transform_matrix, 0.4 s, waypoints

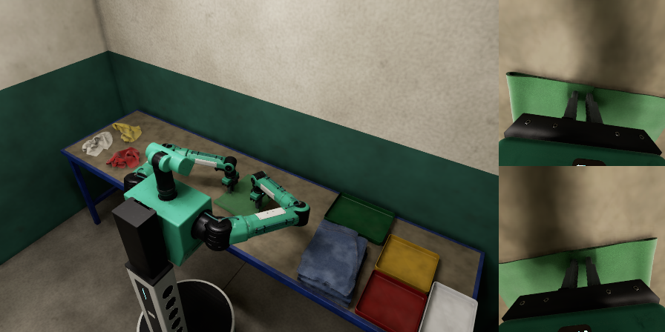R 588 -115 21, 0 0 -100, -100 4 0, 16. L 599 94 21, 0 0 -100, 100 -4 0, 16. Base. Camera -616 -877 1470, 64 44 -63, 57 -82 0
right matrix: -0.043 -0.999 0.001 0.588 -0.999 0.043 -0.001 -0.115 0.001 -0.001 -1.000 0.021; gripper: 0.016
left matrix: 0.044 0.999 -0.002 0.599 0.999 -0.044 0.002 0.094 0.002 -0.003 -1.000 0.021; gripper: 0.016
base: 0.000 0.000 0.000

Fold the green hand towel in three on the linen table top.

right matrix: -0.042 -0.999 0.001 0.599 -0.999 0.042 -0.002 -0.116 0.002 -0.001 -1.000 0.043; gripper: 0.020
left matrix: 0.043 0.999 -0.002 0.610 0.999 -0.043 0.002 0.094 0.002 -0.002 -1.000 0.043; gripper: 0.020
